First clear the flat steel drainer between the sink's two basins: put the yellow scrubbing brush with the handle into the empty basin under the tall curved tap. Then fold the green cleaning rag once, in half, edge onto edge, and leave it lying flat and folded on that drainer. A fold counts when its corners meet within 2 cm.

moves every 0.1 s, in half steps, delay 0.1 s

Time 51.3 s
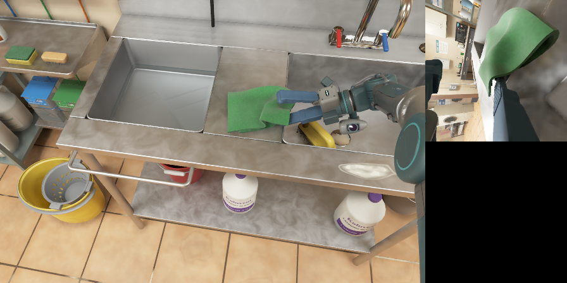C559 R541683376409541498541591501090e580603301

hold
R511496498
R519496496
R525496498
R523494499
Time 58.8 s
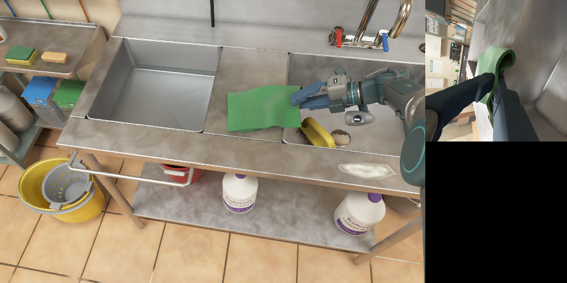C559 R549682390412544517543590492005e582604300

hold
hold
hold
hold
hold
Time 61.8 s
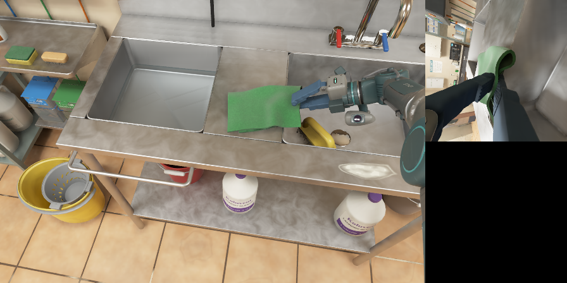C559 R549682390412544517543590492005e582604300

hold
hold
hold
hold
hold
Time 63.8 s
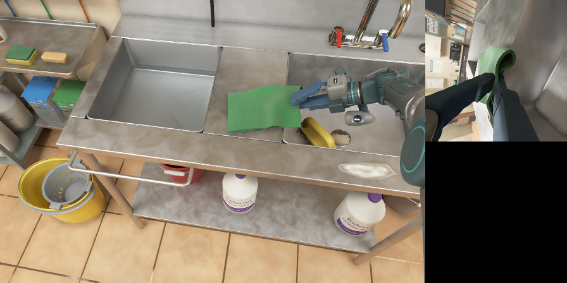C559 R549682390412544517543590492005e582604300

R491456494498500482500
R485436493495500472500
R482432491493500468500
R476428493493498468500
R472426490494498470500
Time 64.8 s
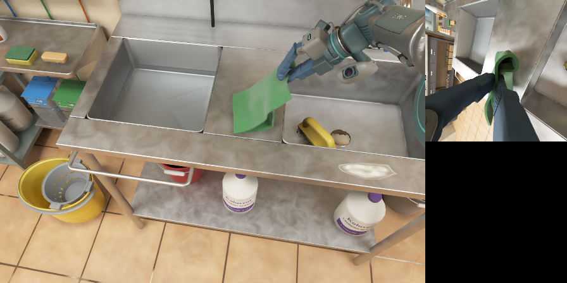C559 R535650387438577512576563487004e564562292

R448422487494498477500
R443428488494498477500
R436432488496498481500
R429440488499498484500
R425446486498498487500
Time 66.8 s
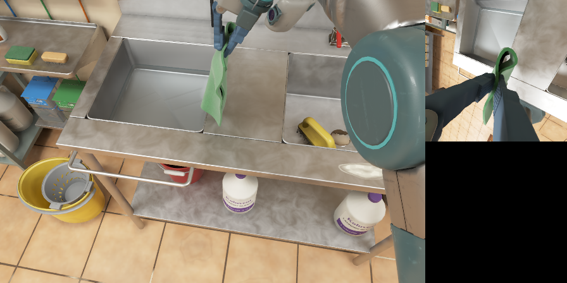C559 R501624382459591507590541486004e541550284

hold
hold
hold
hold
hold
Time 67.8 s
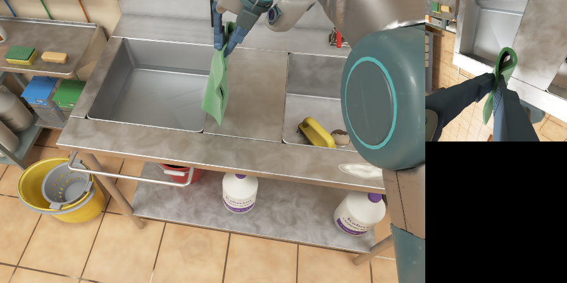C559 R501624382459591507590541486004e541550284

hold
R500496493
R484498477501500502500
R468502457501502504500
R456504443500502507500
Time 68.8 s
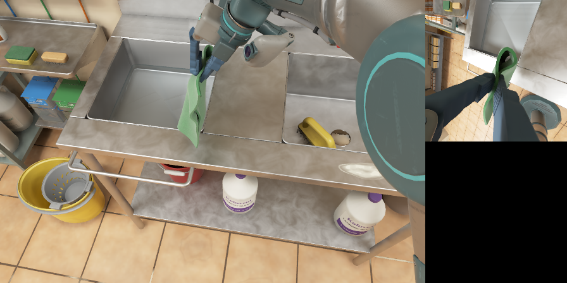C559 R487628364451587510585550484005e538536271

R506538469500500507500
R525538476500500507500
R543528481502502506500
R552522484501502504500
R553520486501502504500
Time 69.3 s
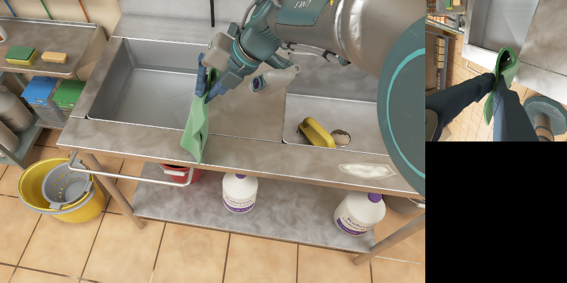C559 R494637358446584511582555484005e541534270

R554524487501502504500
R556528486502502506500
R556530486502500506500
R551528487500500507500
R541524489
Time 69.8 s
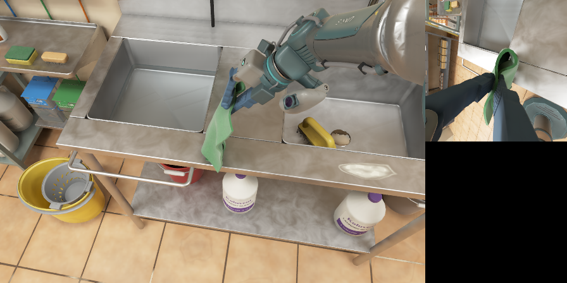C559 R506644356442581512579559484005e548535272

R525514490499500503500
hold
hold
hold
hold
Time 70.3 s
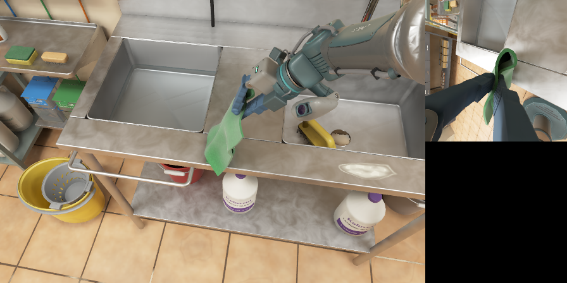C559 R509646355441580512579560484005e550535272

hold
hold
R519512492501502504500
R536528490503502508500
R553540486502502511500
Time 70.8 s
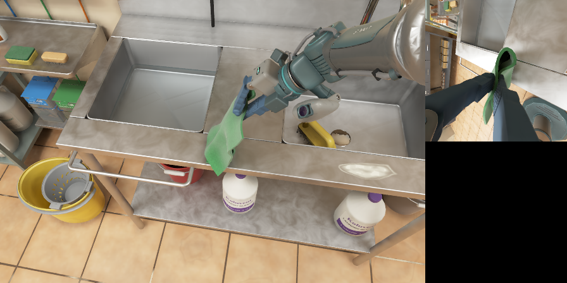C559 R513650354439578513576562484005e552536273

R555542484502502511500
R554544483503502512500
R552544484503502512500
R550546485502502511500
R546544486502500511500
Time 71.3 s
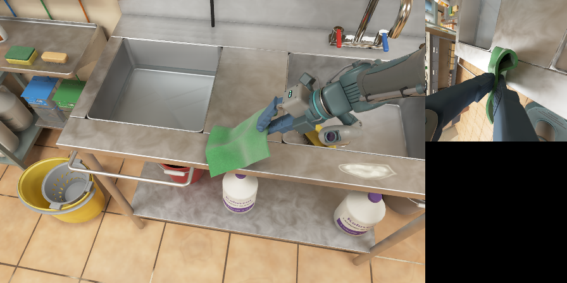C559 R525660351433572516570569484005e562542279

R541544486502500511500
R539546486502500511500
R535544488502502511500
R533542487503502512500
R528538488502500511500
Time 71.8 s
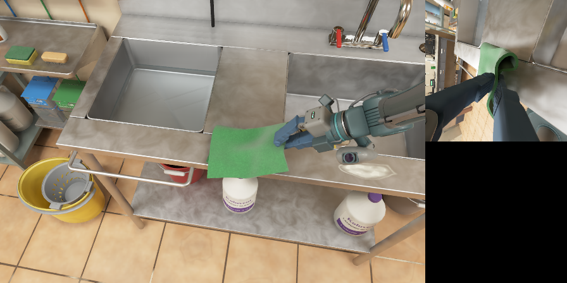C559 R535673348425564518563577486005e571552285

R525534490501500509500
R522530493501500509500
R520530491503500508500
R520528491503500508500
R519524492503500508500
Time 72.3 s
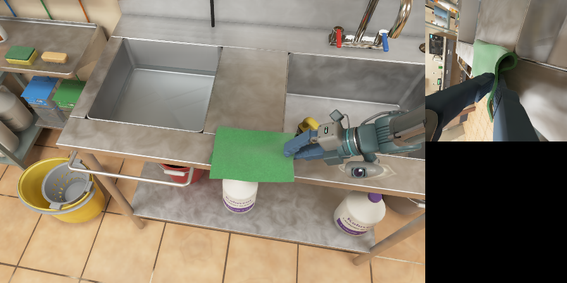C559 R541681346421559518557581487005e578560289

R511516495
hold
hold
hold
hold
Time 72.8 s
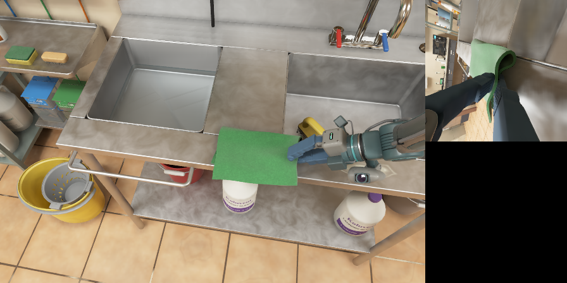C559 R542683346420558518556582487005e580563289

hold
R497498499
hold
hold
hold
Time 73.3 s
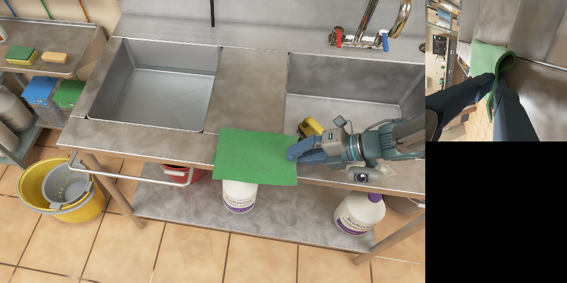C559 R541683346420558518556582487005e579563290

R499496498500500500520
hold
hold
hold
R502498496
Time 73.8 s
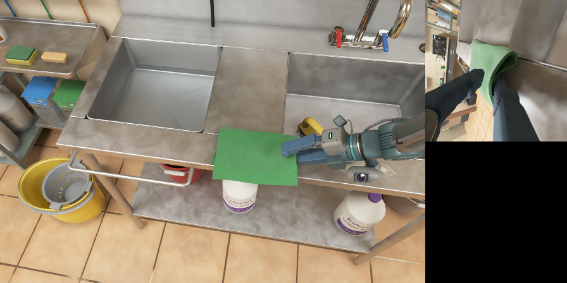C559 R541683346420558518556582487025e579563290

R520496494499502496500
R541494489497502492500
R562490484497504488500
R571490483495504486500
R562490484498504487500
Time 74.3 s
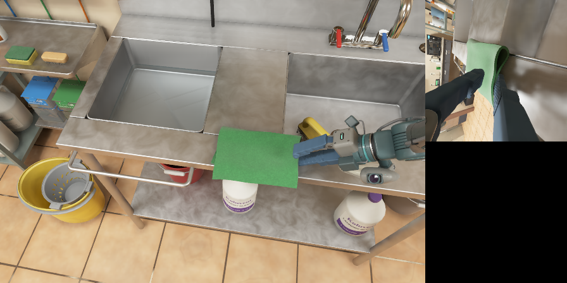C559 R552682344425563519561577484025e584559286

R545494488499502491500
R522496493
hold
R499498498499500498500
hold
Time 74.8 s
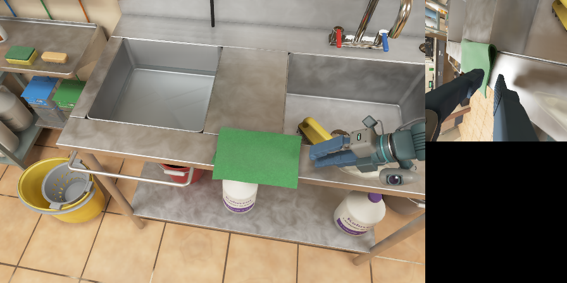C559 R559681342428566519564575483025e586557284

hold
hold
R496490491501510502500
R494484485502520503500
R491474477502530503500
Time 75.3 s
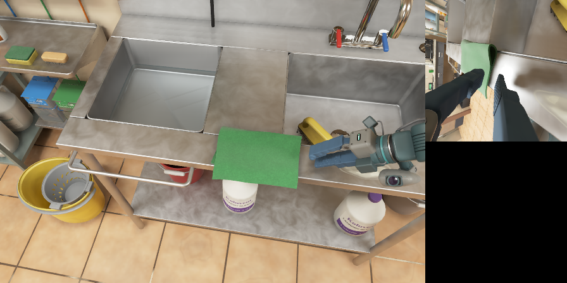C559 R558679341429566526562576478025e586555282

R489472473503534505500
R484472472503538505500
R481474472503540505500
R472478473503540505500
R465484473505538507500
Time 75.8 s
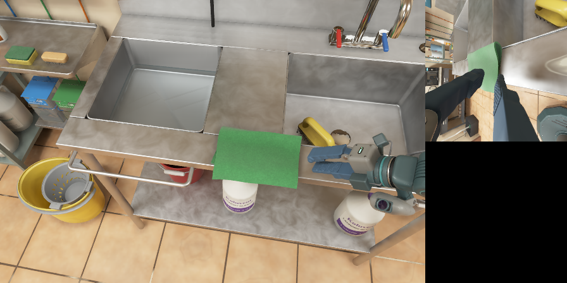C559 R554674335438562548549579463025e583544275

R458490478506538505500
R454492478506538505500
R449494479506540505500
R447498478508540504500
R445502480508540504500
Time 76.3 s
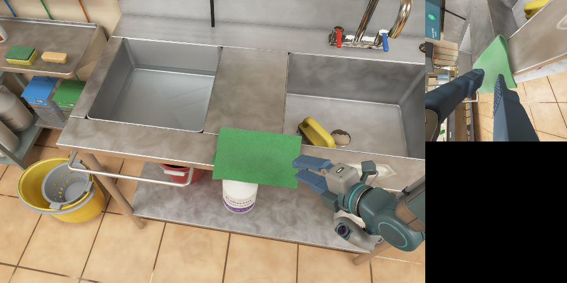C559 R542672330455556570531583453025e570542277

R445504480508540504500
R443506481509540503500
R441510477509540503500
R438514480511538502500
R438518480510540500500
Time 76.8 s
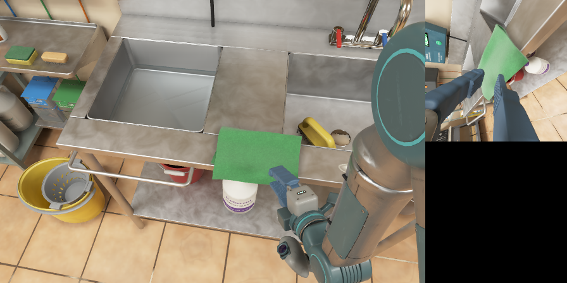C559 R528675325479549585512587452025e538550284

R439522481512540499500
R439526481513540501504
R448542484513536501500
R457556490513534501506
R475556495510526500500
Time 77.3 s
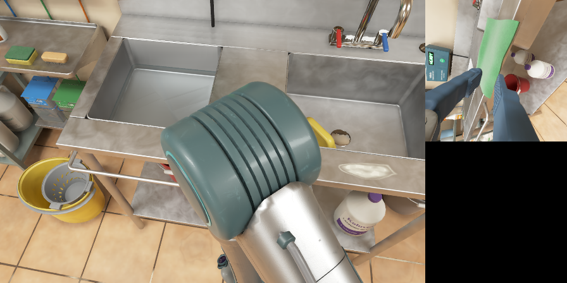C559 R513686322509539591496592461032e498566276

R485546496507518500500
R496526498
hold
R502498499500500500500
hold
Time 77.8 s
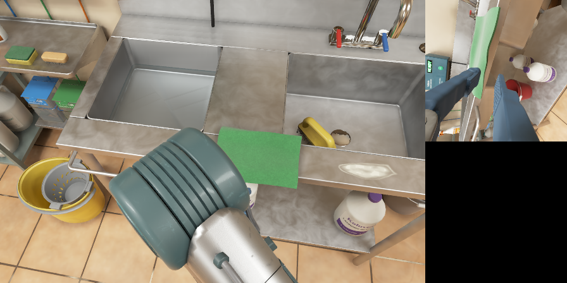C559 R511691321514537592494593463032e490574275

hold
hold
hold
hold
R504498499
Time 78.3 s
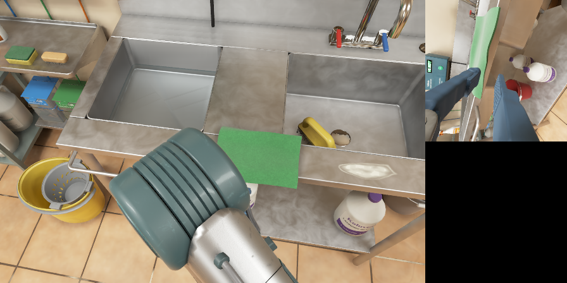C559 R511691321514537592494593463032e490574275

hold
hold
R501496497
hold
R503496508500500500503
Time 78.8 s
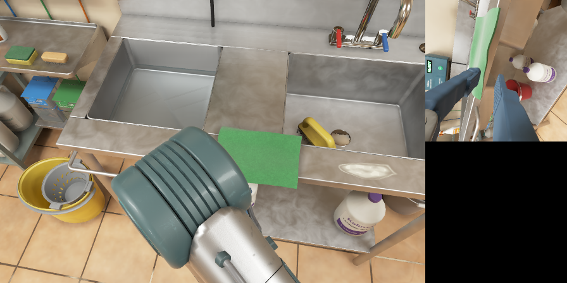C559 R512691322514538592494593463032e491574275

R508498529
R510498546500500500506
R510498554
R508492548501500502496
R505486540
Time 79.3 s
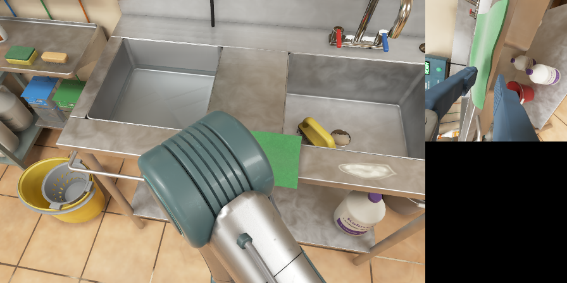C559 R514690333515537592494593463034e498573280

R504476527500500500484
R502470513
R503472501
hold
hold
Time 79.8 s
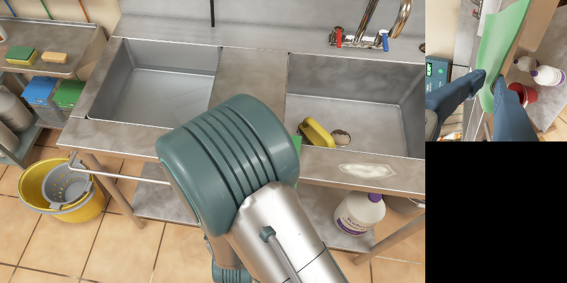C559 R514685336515538592494593463022e502567280

R502498499
R502498499501500502478
hold
hold
hold
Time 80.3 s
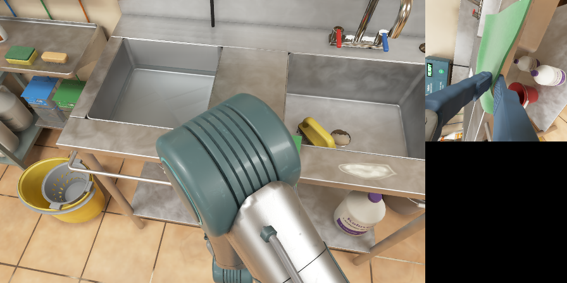C559 R514686336514537592494593463003e502567280

hold
hold
hold
hold
R502480503497502499500
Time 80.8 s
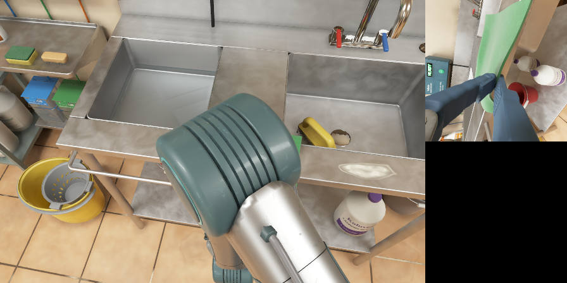C559 R514686336514538592494593463003e502567280

R503462508496504501500
R503452515494508502500
R502456521494508502500
R500460529494510502500
R500466532494512502500
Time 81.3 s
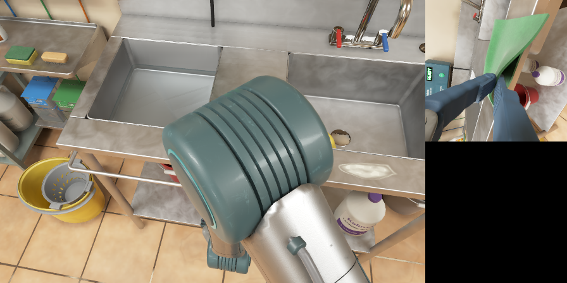C559 R514676341520543588490590459002e506555275

R500472532494512502500
R499476527496508501500
R500484514498504501500
R501492504498502501500
hold
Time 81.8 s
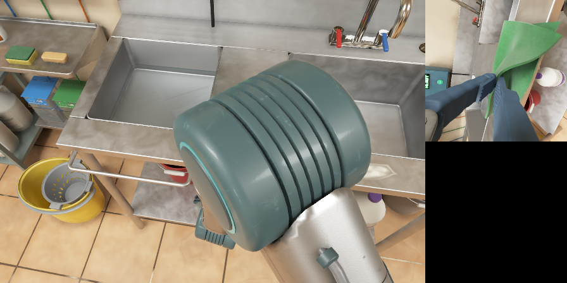C559 R514672346524545586488589456002e509551273

hold
hold
hold
hold
hold
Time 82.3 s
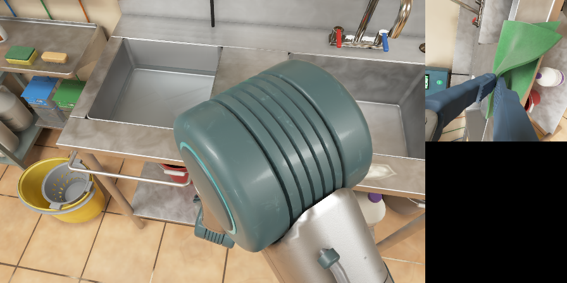C559 R514672346524546586488589456002e509551273

hold
R501498494
R500508483504498499500
R499520470506494498500
R497530461509492499500
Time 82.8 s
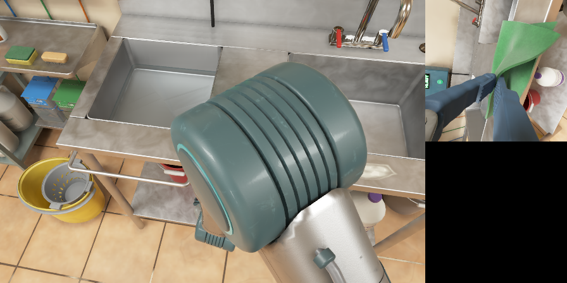C559 R513675343523543587489590458002e507553273

R496530462509492499500
R499532470506494498500
R499530477506494498500
R500530483506494498500
R498526487
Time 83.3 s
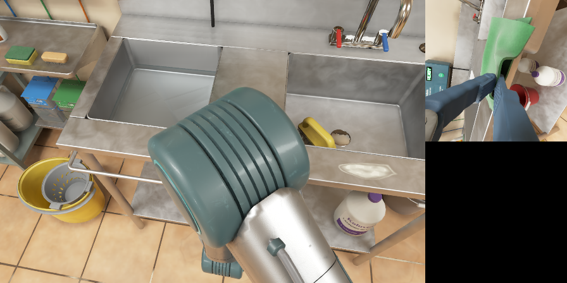C559 R513683337518538591493592463002e501563277

R500516493503498501500
hold
hold
hold
hold
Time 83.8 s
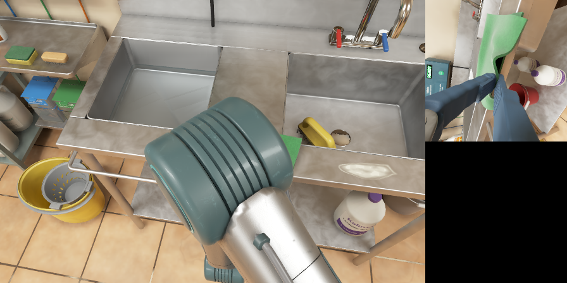C559 R512685336518538591493593463002e500566278

R493496500500504500500
R487494502500506500500
R482492502500508500500
R485494503500506500523
R491494501
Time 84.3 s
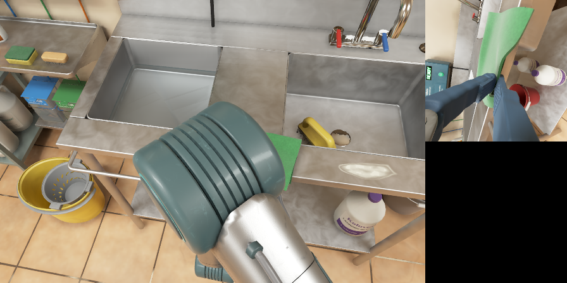C559 R509684337522538590491593463002e497566275

hold
hold
R502498492
R499500470
R494498446498498501497
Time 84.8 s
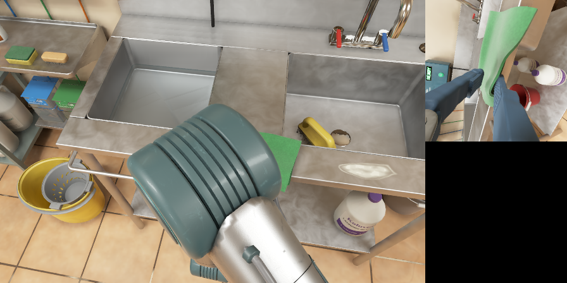C559 R508684334522538590491592463026e496565274

R495478450493488500500
R502454472487478502496
R513440498483468504500
R517442515482462502500
R518456526486460500500
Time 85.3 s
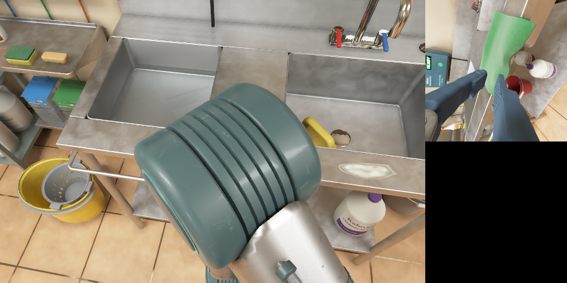C559 R510674331500549587500587451020e507550272

R516470530489460498496
R516480535489460498500
R518484536489458498500
R522486539489458498500
R522486539489458498496
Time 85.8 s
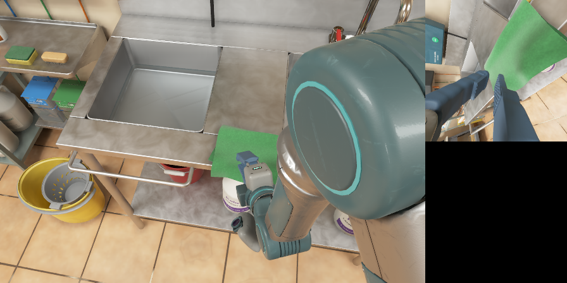C559 R514670340473557578520582447012e532541275

R519488538489458498500
R519490538491458497500
R519494538489460495500
R518496536487462492497
R515500540485464489500
